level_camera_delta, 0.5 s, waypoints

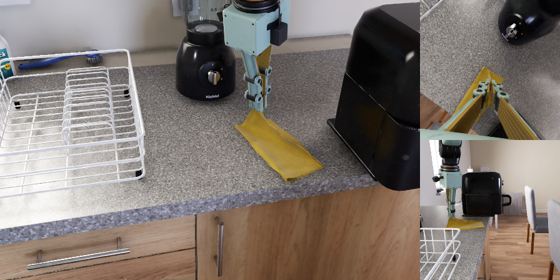R 114 501 868, 9 98 15, 62 -18 77, 2. Camera 1504, 1 58 82, 100 -1 0

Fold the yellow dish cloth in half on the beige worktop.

R525525530506470495503
